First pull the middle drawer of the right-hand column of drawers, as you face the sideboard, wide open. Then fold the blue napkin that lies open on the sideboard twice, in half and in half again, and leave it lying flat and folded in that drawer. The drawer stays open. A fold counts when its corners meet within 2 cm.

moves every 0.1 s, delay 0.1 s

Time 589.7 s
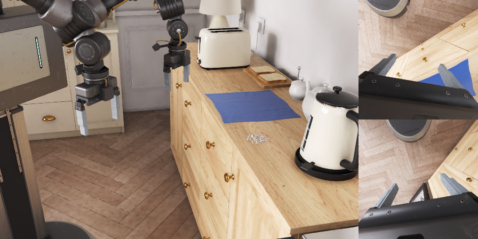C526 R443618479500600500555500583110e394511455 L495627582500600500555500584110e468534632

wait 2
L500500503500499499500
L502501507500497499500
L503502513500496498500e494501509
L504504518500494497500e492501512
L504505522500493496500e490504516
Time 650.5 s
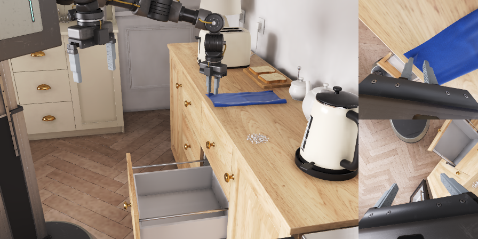C526 R443582479500600500555500583110e394474455 L531651623500600500577500436026e475562631

L498507501500500500500
hold
L500500500
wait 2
L500500500
L500501500
hold
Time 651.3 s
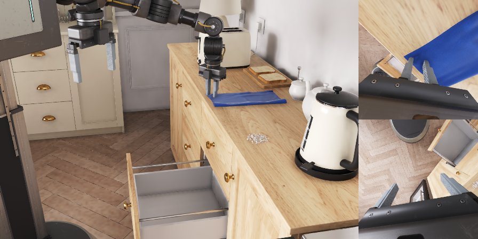C526 R443582479500600500555500583110e394474455 L531653624500600500577500436026e475563630

L499502500
L499502500
L500502500
L500502501500500500490
L500502502
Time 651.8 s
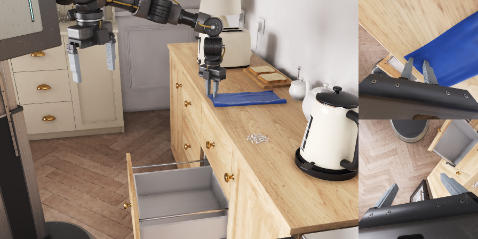C526 R443581479500600500555500583110e394474455 L531654624501600500577500436026e475564630

L501502504
L501502504
L501502504500500500497
L501502504
L501503503
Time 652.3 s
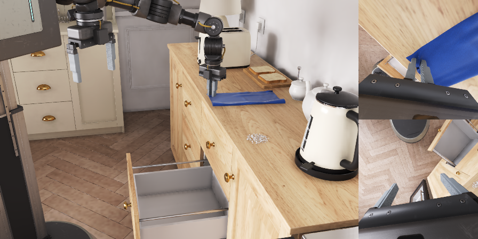C526 R443582479500600500555500583110e394474455 L531654625500600500577500436013e475564630

hold
L500502501
hold
L500502501500500500503
L500502501500500500503
L500502501500500500503
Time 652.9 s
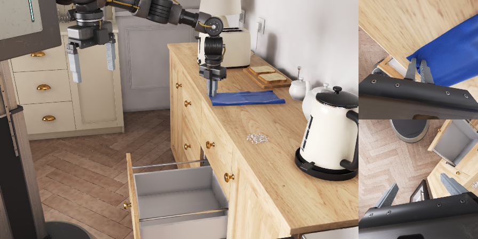C526 R443582479500600500555500583110e394474455 L531654626500600500577500436013e475563630

hold
L499502500500500500497
hold
L500502500
hold
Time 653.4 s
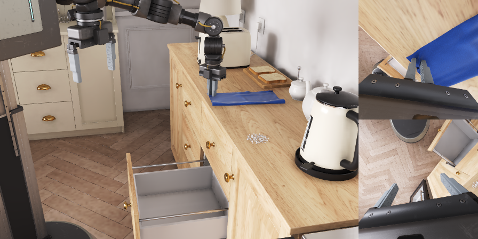C526 R443582479500600500555500583110e394474455 L531654626501600500577500436013e475563630

hold
L499502500500500500506
L498503501500500500511
L497503502
L496503503500500500516
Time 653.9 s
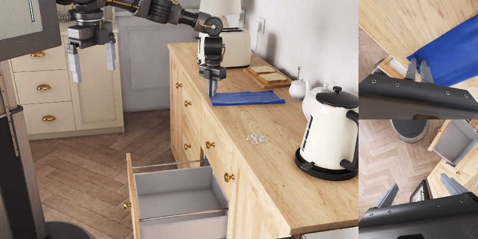C526 R443582479500600500555500583110e394474455 L531654626501600500577499436013e475563630

L497503503
L497503503
hold
L499502501
L499497501
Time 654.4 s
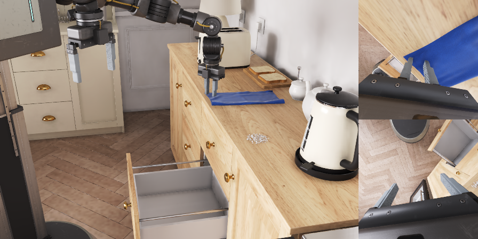C526 R443582478500600500555500583110e394474455 L530654627501600500577499436028e474563632

L499490500
L500481500
L500475500
L500476500
L499481500
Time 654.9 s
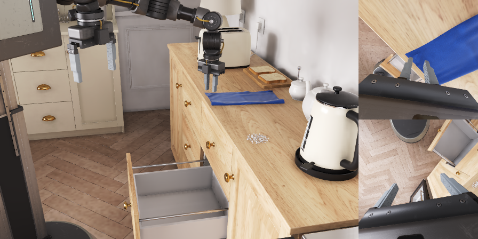C526 R444582479500600500555500584110e394474455 L530649628501600500577499436029e473560635

L500489500
hold
L500500499
hold
hold
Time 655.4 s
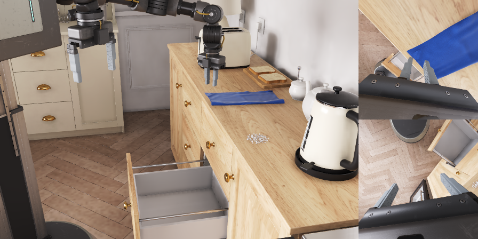C526 R443582479500600500555500583110e394474455 L530642628501600500577499436029e473557637

hold
L507498502503505497500
L516497504505511493500
L521496504506514491500
L520495504506514490503
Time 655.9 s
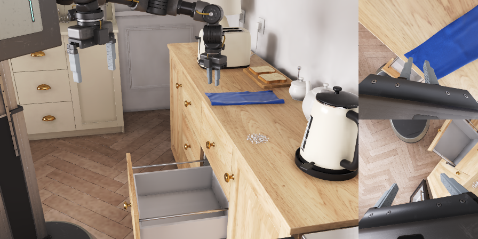C526 R443582479500600500555500583110e394474455 L534642628507600504570498429029e473557637

L520495504506514490500
L520495505506513490500
L520497504506513490500
L521498503506514490500
L521500503506514490500
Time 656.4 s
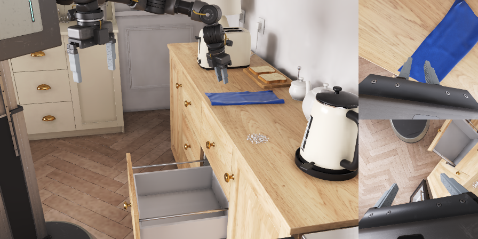C526 R443582479500600500555500583110e394474455 L544640631525596511551496414032e471556639

L522500503506514490500
L522502503506513490500
L523503503506513490500
L523504502506514490500
L523504502506514490500
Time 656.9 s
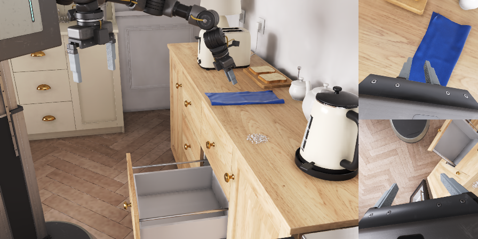C526 R443582479500600500555500583110e394474455 L556641632543589513528500404032e470557640

L522505502506514490500
L520504502505513490500
L513502501503508493500
hold
hold
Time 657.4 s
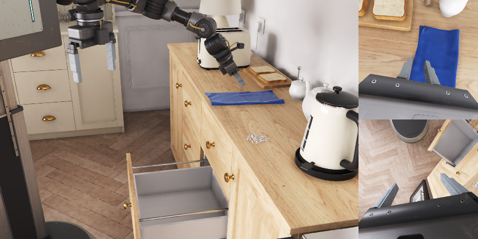C526 R443582479500600500555500583110e394474455 L565643633558581510509505401032e469560640

L500500500500500500500
hold
hold
L507507502
L514513503
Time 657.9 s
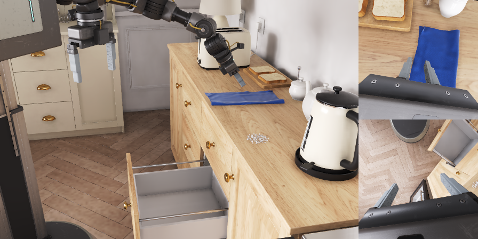C526 R443582479500600500555500583110e394474455 L565643633558581510509505401032e470560640

L516517503
L514515503
L510513502
L506510501
L503506501
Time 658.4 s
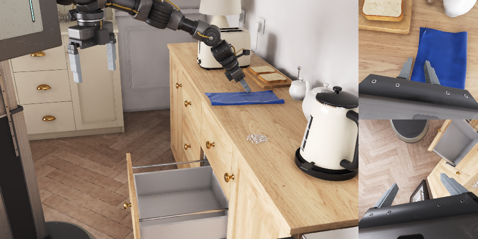C526 R444582479500600500555500583110e394474455 L572651635557581509509505401032e475567628

hold
hold
hold
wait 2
L500500500
L501501500
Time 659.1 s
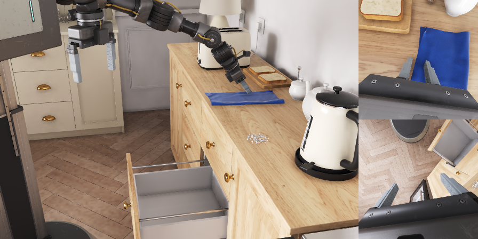C526 R443582479500600500555500583110e394474455 L573652635558581510509505401032e476568625

hold
hold
L500500501500500500491
L500500502
L499500503
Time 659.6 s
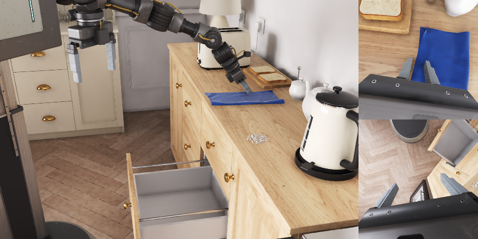C526 R443582479500600500555500583110e394474455 L573652635558581510509505401032e476569624

L499500503
L499500503
L500500503
L500500503
hold
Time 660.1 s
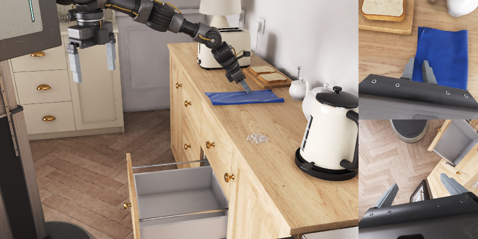C526 R443582479500600500555500583110e394474455 L573652637558581509509505401023e476569624

hold
L500500500
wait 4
L500501500500500500494
L500501499
L500500497500500500490
L500501496
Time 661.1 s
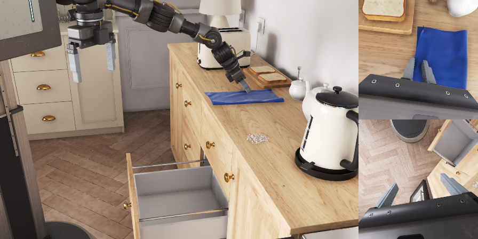C526 R443582479500600500555500583110e394474455 L573652637558581509509505401020e477569623

L501501496500500500494
L501501495500500500494
L500500495500500500495
L500501496
hold
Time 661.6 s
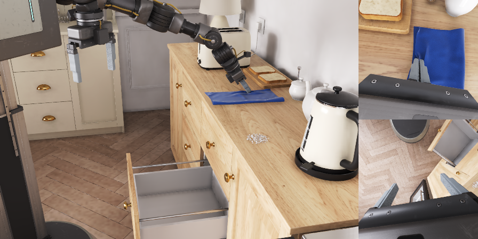C526 R443582479500600500555500583110e394474455 L573652635558581510509505401002e477569623

L500501499
hold
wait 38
L500496500
L500492501
L500491504
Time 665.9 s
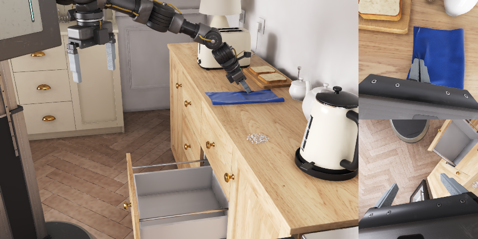C526 R443582479500600500555500583110e394474455 L573652634558581509509505401002e477569623

L499493505
L498495505
L498496506
L499498505
hold
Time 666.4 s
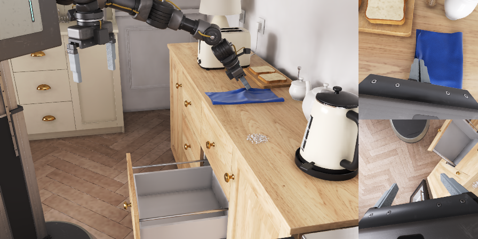C526 R443582479500600500555500583110e394474455 L573649637558581510509505401002e476567627

hold
hold
hold
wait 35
L500500502
L500501505
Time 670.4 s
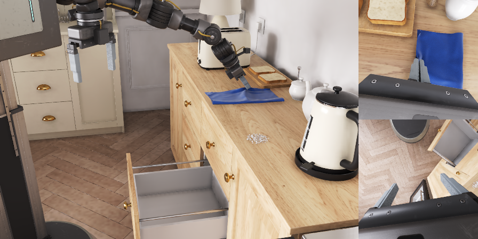C526 R443582479500600500555500583110e394474455 L573649638558581509509505401002e476567627

L499502505
L499504504
L500505503
L500505503
L500503501
